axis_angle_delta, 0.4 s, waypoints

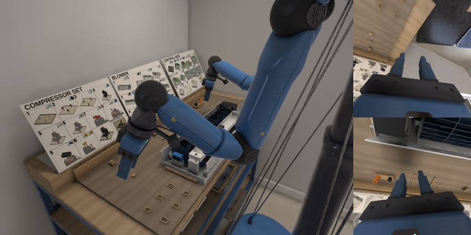R 556 -305 151, 17 0 -98, -34 94 -6, 33. L 372 526 275, 32 18 -93, -36 93 6, 39. Base. Camera -6 827 666, 51 -73 -46, -83 -56 -2

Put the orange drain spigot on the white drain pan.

right position: 7.8 -9.3 -0.1; rotation: 0.07 -0.15 -0.99 24.9
base: 0.0 0.0 0.0
